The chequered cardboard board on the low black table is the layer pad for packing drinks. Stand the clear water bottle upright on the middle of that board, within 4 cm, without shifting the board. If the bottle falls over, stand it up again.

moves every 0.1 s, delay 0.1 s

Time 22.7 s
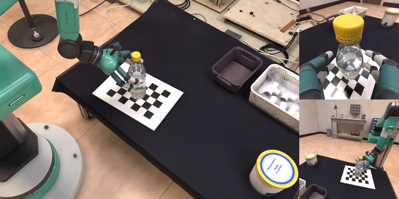C554 R492689414583556500499501400094t519444647i518555647m482554647r482445647e444578419

R478489500t500488500i500514499m500514499r500486499
R471484501t500495500
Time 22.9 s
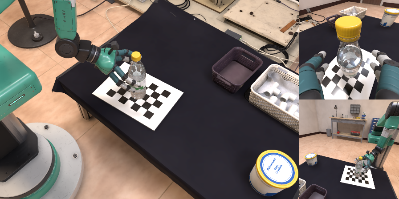C554 R489687414583556500499501400125t519429647i518570647m482570647r482429647e441577421

R466478500
R463472500
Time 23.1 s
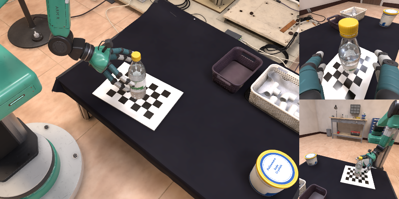C554 R485685414583556500499501400126t519427647i518573647m482573647r482427647e439575422

R462468500
R465468500
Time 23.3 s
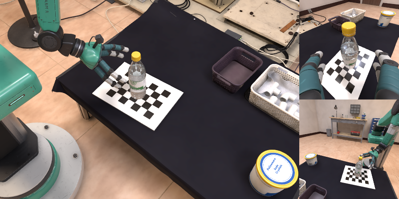C554 R478680414583556500500501400126t519426647i518574646m482573646r482426647e433570424

R471472500
R480479500
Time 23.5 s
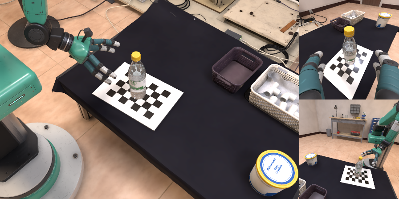C554 R470673414583556500500501400126t519426647i518574646m482573646r482426646e425564425

R487486500
R493492500
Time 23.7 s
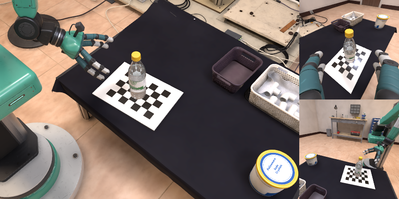C554 R465668414583556500500501400126t519426647i518574646m482573646r482426646e418558425

hold
hold
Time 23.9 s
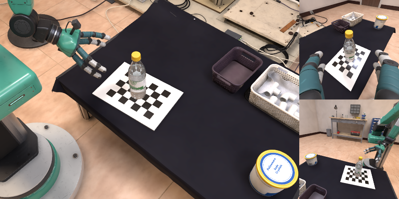C554 R464667414583556500499501400126t519426647i518574646m482573646r482426646e417557425

hold
hold
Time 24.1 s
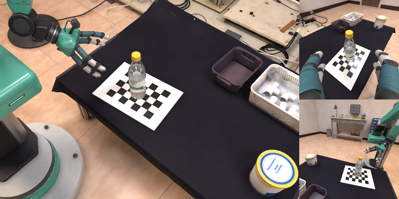C554 R464667414583556500499501400126t519426647i518574646m482573646r482426646e417557425

hold
hold
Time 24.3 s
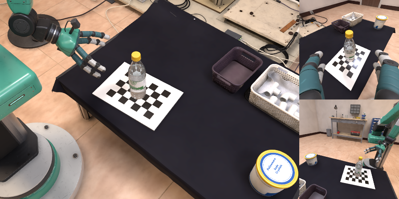C554 R464667414583556500499501400126t519426647i518574646m482573646r482426646e417557425

hold
hold
